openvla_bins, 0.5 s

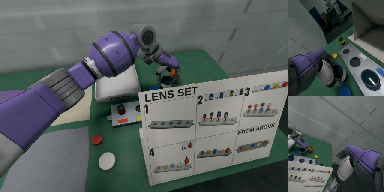R 319 -117 149, 0 64 77, 21 -75 63, 96, tips 15 -12 123, 21 106 124, 4 106 125, -13 107 122. L 99 -70 571, 0 64 76, -98 15 -13, 41, tips 15 -19 124, 23 -75 126, 6 -74 125, -10 -42 56. Base. Head 12 50. Camera 483, 0 -64 -77

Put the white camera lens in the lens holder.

128 128 128 128 128 128 255 128 128 128 128 128 128 128 128 128 128 128 128 150 149 113 128 152 156 70 127 128 127 128 128 128 128 128 128 128 127 128 128 128 128 128 128
